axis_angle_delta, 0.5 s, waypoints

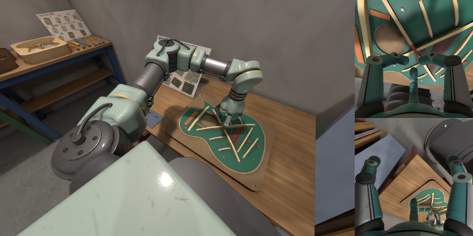R 332 -301 219, 0 0 -100, -35 94 0, 142, tips 0 -82 147, 71 41 147, -71 41 147. L 490 144 84, 0 0 -100, 81 -59 0, 23, tips 0 19 132, 17 -10 133, -17 -10 133. Base. Head 45 50. Camera 80 53 529, 45 46 -77, 71 -71 0

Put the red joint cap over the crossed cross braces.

right position: 0.0 0.0 0.0; index: 0.0 0.0 0.0; middle: 0.0 0.0 0.0
left position: -1.9 1.5 4.0; gripper: 6.3; thumb: 0.0 2.1 0.9; index: 2.0 -1.2 1.1; middle: -2.1 -1.2 1.1
base: 0.0 0.0 0.0
